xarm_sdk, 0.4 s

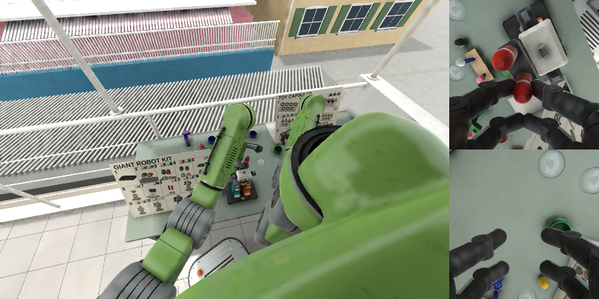R 322 -587 185, 0 0 -100, 99 -11 0, 32, tips 19 -24 146, 18 24 147, -18 23 146, -18 -24 147. L 363 -274 263, 3 -3 -100, -62 78 -4, 9, tips 18 11 146, 18 -14 146, -18 -5 143, -18 5 143. Base. Camera 93 -43 846, 48 -31 -82, -55 -84 0
right.set_servo_cartesian([321.6, -586.5, 185.1, -179.7, -0.2, 83.8])
right.set_gripper_position(217)
right.move_thumb(18.5, -23.9, 146.5)
right.move_index(18.4, 24.3, 146.7)
right.move_middle(-18.4, 23.5, 146.3)
right.move_ring(-18.4, -24.0, 147.0)
left.set_servo_cartesian([362.9, -274.2, 263.1, -178.0, 0.3, -141.7])
left.set_gripper_position(61)
left.move_thumb(18.2, 11.5, 145.7)
left.move_index(18.4, -13.5, 145.8)
left.move_middle(-18.4, -4.9, 143.1)
left.move_ring(-18.4, 5.3, 142.8)
base.move(0.0, 0.0, 0.0)

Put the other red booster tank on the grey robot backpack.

right.set_servo_cartesian([321.7, -586.6, 185.0, -179.8, -0.1, 83.8])
right.set_gripper_position(220)
right.move_thumb(18.5, -24.0, 146.4)
right.move_index(18.4, 24.9, 146.3)
right.move_middle(-18.4, 23.3, 146.4)
right.move_ring(-18.4, -23.9, 147.0)
left.set_servo_cartesian([362.1, -273.8, 254.1, -178.0, 0.3, -141.7])
left.set_gripper_position(0)
left.move_thumb(19.2, -8.5, 135.8)
left.move_index(16.4, 16.5, 129.7)
left.move_middle(-18.4, 16.6, 130.6)
left.move_ring(-18.4, -15.2, 130.8)
base.move(-0.1, 0.1, 0.0)
